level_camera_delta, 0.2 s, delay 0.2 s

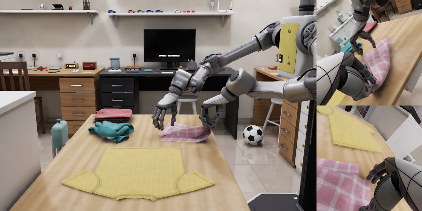R 40 424 1367, -2 100 -2, -72 -3 -70, 64, tips 12 11 134, 25 91 135, 7 91 135, -11 92 131. L 220 387 1249, -5 100 3, 90 5 -44, 0, tips 18 -45 133, 25 -58 135, 6 -59 134, -12 -54 131. Base. Camera 1222, 0 24 97, 100 0 0

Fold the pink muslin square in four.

R499520500500500500499t500500500i500500500m500499500r500500500 L500500500t500492497i498507497m500500500r500500500 B500500500
